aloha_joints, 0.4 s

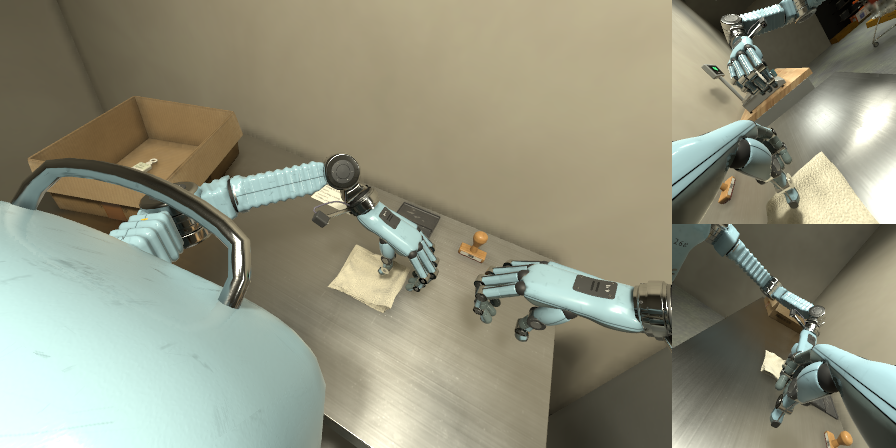R joints 65 83 -41 91 133 -75 -57, 506 -216 1043, 0 0 -100, 17 99 0, 34, tips 16 64 127, 25 114 127, 7 114 127, -12 115 122, -28 117 106. L joints 75 43 -50 79 108 -66 -46, 571 -28 950, 1 -1 -100, -4 100 -1, 45, tips 16 -59 127, 24 -120 128, 7 -121 128, -12 -121 123, -28 -124 106. Torso joints 331. Camera 135 -91 1462, 66 33 -68, 51 -85 9
[1.307, 0.757, -0.864, 1.375, 1.889, -1.143, -0.810, 0.42, 0.016, -0.059, 0.127, 0.024, -0.120, 0.128, 0.007, -0.121, 0.128, -0.012, -0.121, 0.123, -0.028, -0.124, 0.106, 1.141, 1.448, -0.716, 1.589, 2.322, -1.305, -0.990, 0.31, 0.016, 0.064, 0.127, 0.025, 0.114, 0.127, 0.007, 0.114, 0.127, -0.012, 0.115, 0.122, -0.028, 0.117, 0.106, 0.331]

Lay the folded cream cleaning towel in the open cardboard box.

[1.249, 0.763, -0.860, 1.408, 1.873, -1.098, -0.821, 0.42, 0.016, -0.058, 0.128, 0.024, -0.120, 0.128, 0.007, -0.121, 0.128, -0.011, -0.121, 0.123, -0.028, -0.124, 0.106, 1.142, 1.447, -0.716, 1.589, 2.322, -1.305, -0.990, 0.31, 0.016, 0.063, 0.127, 0.025, 0.114, 0.127, 0.007, 0.114, 0.127, -0.012, 0.115, 0.123, -0.028, 0.118, 0.106, 0.330]
